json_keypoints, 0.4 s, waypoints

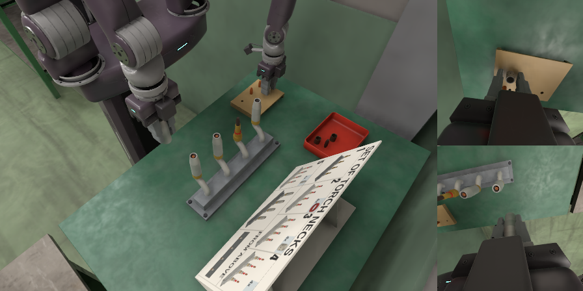R 337 -165 1101, 0 0 -100, 1 -100 0, 25. L 307 301 890, -1 0 -100, -1 -100 0, 30. Base. Camera 714 -365 1581, -43 42 -80, 74 67 -5
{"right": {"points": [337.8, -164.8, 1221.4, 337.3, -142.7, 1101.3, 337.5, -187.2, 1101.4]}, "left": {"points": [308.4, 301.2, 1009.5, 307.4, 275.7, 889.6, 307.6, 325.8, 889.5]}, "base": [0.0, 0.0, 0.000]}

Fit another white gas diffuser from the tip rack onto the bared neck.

{"right": {"points": [337.9, -164.7, 1221.7, 337.5, -148.1, 1101.6, 337.6, -181.6, 1101.7]}, "left": {"points": [308.3, 301.3, 1012.7, 307.4, 286.4, 892.8, 307.5, 315.6, 892.7]}, "base": [0.0, -0.1, 0.000]}
